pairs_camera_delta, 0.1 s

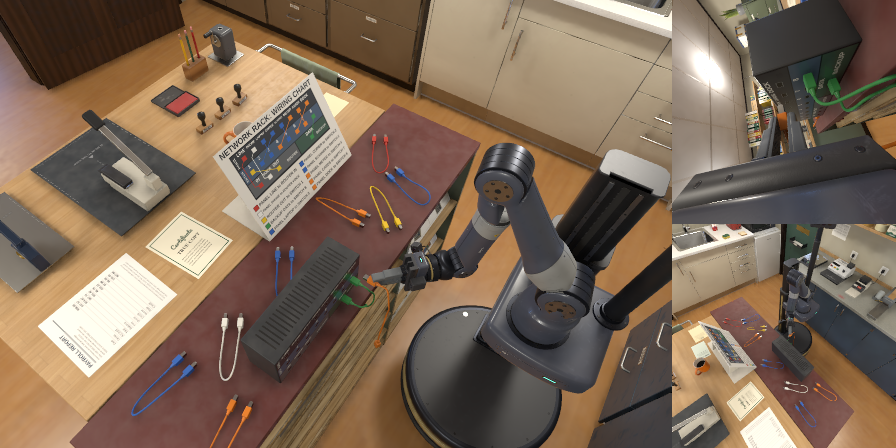R 100 138 1138, -97 19 -14, 0 58 82, 13. Base. Camera 2005, 0 -58 -82

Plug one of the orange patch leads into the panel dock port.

position x=-12 y=-4 z=+9 rotation rx=+0.1 ry=+0.1 rz=+0.0 grip=-13 | base forward=+0 left=+0 turn_left=+0.0
